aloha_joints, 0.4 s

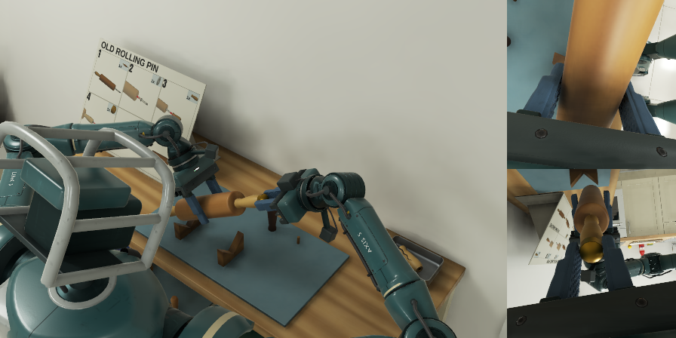R joints 92 58 -72 111 -57 58 -37, 439 -91 1127, 13 81 -57, -99 8 -11, 23. L joints 94 41 -89 97 -62 68 -47, 463 59 1008, -9 -57 -82, -99 15 0, 54. Torso joints 368. Base. Camera -371 -533 1957, 67 39 -63, 50 -87 -1
[1.639, 0.708, -1.554, 1.689, -1.079, 1.180, -0.820, 0.49, 1.597, 1.008, -1.260, 1.943, -0.994, 1.012, -0.649, 0.21, 0.368, 0.000, 0.000, 0.000]

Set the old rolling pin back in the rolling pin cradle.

[1.641, 0.708, -1.555, 1.691, -1.082, 1.181, -0.815, 0.40, 1.697, 1.021, -1.389, 1.941, -0.931, 0.964, 0.166, 0.00, 0.369, 0.000, 0.000, 0.000]
